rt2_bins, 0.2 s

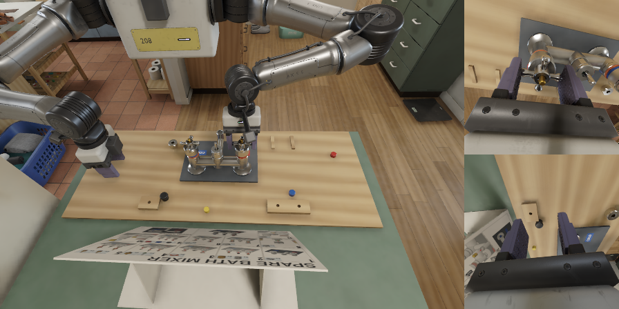R 475 -97 1010, 0 0 -100, -100 -8 0, 46. L 385 241 997, 17 0 -99, 1 -100 0, 55. Base. Camera 816 253 1485, -62 -6 -78, -4 100 -5

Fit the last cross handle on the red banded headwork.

0 128 128 128 128 128 128 131 128 128 128 128 128 128 64 128 128 128
